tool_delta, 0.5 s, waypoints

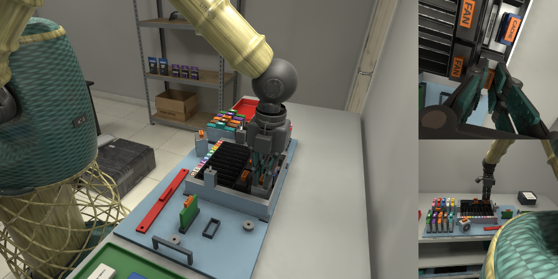R 126 389 486, 1 100 0, 90 0 -43, 12. Base. Camera 1372, 0 51 86, 100 1 0

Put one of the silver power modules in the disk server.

R500500500500500500510 B500500500
